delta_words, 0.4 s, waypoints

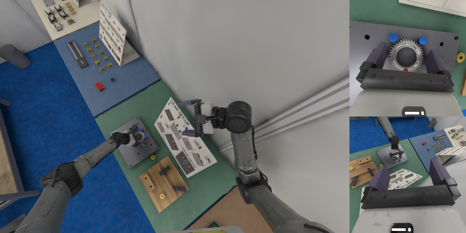R 35 476 179, -87 47 16, -13 -52 85, 94. L -237 943 225, 54 78 33, 52 0 -86, 91. Base. Camera 991, 0 93 36, 100 0 0

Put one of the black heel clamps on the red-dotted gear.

R right 0 L right 15 up 54 near 23 tipaway 1 ccw 1 tipright 1 B500500500
